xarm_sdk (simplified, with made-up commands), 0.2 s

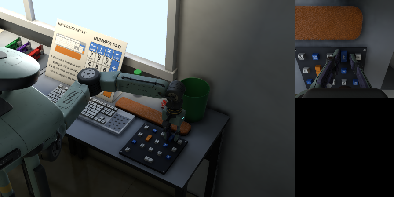R 730 -201 833, 0 0 -100, 18 -98 0, 28. Base. Camera -333 -977 2169, 57 50 -65, 66 -75 1
arm.set_servo_cartesian([730.3, -201.2, 833.2, -179.8, 0.1, 10.2])
arm.set_gripper_position(195)
base.move(0.0, 0.0, 0.0)

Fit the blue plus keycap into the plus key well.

arm.set_servo_cartesian([729.1, -199.3, 833.2, -179.8, 0.1, 10.2])
